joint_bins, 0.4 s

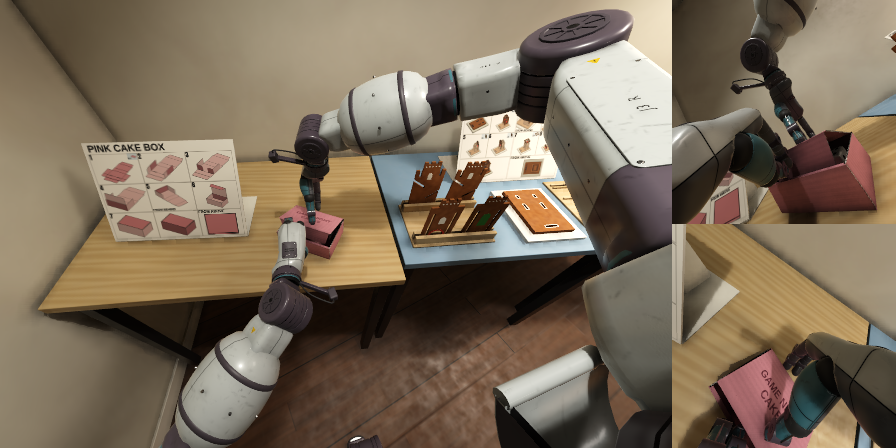R joints 112 37 -117 100 80 -64 80, 674 -120 86, -43 11 -90, 87 -23 -44, 92, tips 21 2 153, 30 114 154, 6 114 154. L joints 22 21 -48 122 -43 -52 57, 598 -55 86, 71 -13 -69, -67 13 -73, 0, tips 18 -56 152, 29 -64 154, 6 -65 154. Torso joints 530. Base. Camera 149 -24 642, 62 -20 -76, -31 -95 0

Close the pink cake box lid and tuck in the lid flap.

128 128 128 129 125 128 131 195 128 127 127 129 128 129 128 128 128 128 128 128 128 128 128 128 0 128 128 128 128 128 128 128 128 128 128 128 128 128
